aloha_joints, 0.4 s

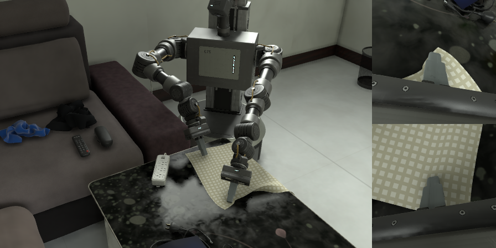R joints 99 9 -109 84 -39 -10 -75, 663 45 18, 46 46 -76, 82 -55 16, 0. L joints 84 0 -114 11 -21 4 -63, 921 202 17, 85 -8 -51, -6 -100 5, 0. Torso joints 211. Camera 2007 321 1026, -82 -22 -53, -26 97 0
[1.463, 0.004, -1.993, 0.201, -0.358, 0.062, -1.095, 0.00, 1.729, 0.164, -1.899, 1.462, -0.676, -0.171, -1.308, 0.00, 0.211]

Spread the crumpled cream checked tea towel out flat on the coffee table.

[1.473, -0.041, -2.547, 0.173, -0.222, 0.231, -0.567, 0.00, 1.728, 0.164, -1.902, 1.464, -0.681, -0.169, -1.306, 0.00, 0.210]
